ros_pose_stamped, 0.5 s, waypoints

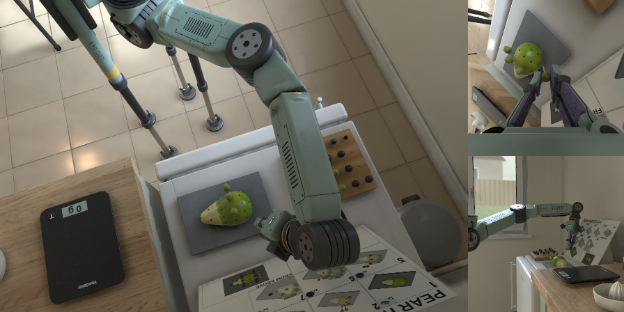R 799 -61 958, -38 -15 -91, 85 33 -40, 16. Base. Camera 861 -132 1699, -30 14 -94, 59 81 -6
pose: {position: {x: 0.7991, y: -0.0610, z: 0.9577}, orientation: {x: -0.554, y: -0.807, z: 0.171, w: 0.115}}
gripper: {position: 0.0156}
base: {forward: 0.0000, left: 0.0000, turn_left: 0.000}

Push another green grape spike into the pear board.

pose: {position: {x: 0.7833, y: -0.1087, z: 0.9382}, orientation: {x: -0.478, y: -0.846, z: 0.145, w: 0.187}}
gripper: {position: 0.0118}
base: {forward: 0.0001, left: 0.0002, turn_left: 0.000}
